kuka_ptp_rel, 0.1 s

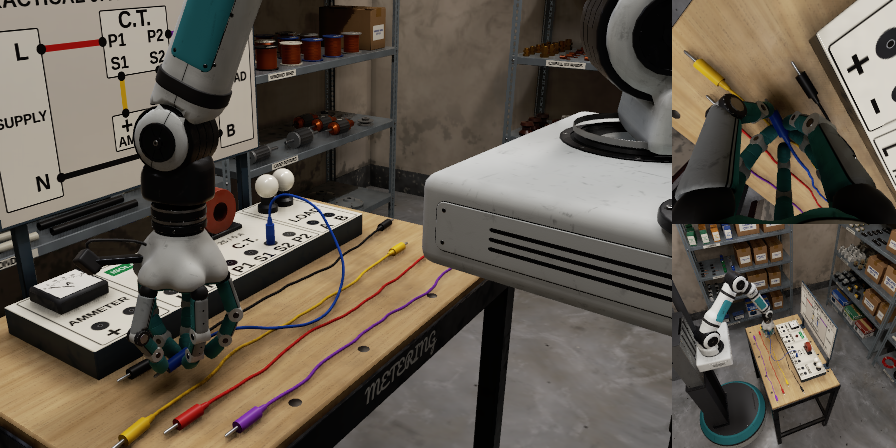R joints -31 41 115 10 22 107, 457 258 838, 0 7 -100, 8 -99 -7, 36, tips 0 -33 146, 11 -3 147, 8 11 147, -19 25 146, -15 -5 148. Torso joints 738. Base. Camera -137 677 1267, 61 -71 -36, -76 -65 -1

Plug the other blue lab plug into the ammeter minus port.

PTP_REL {A1 -0.02, A2 -0.20, A3 0.01, A4 -0.08, A5 0.20, A6 0.11}
GRIP(19.1)
